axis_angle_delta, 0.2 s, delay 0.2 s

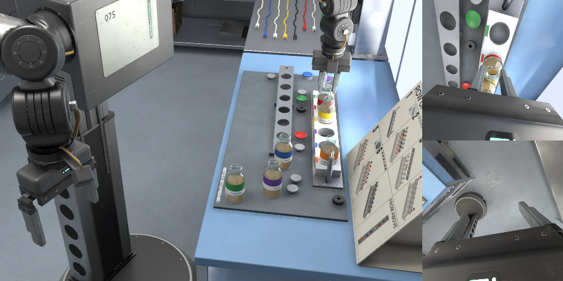R 394 -487 319, 0 0 -100, 0 -100 0, 110. L 478 498 114, 0 0 -100, 91 41 0, 31. Base. Camera 935 -886 915, -44 69 -58, 84 54 0

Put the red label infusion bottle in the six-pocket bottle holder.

right position: 0.0 0.0 0.0
left position: 0.0 0.0 -0.1; gripper: 4.5
base: 0.0 0.0 0.0
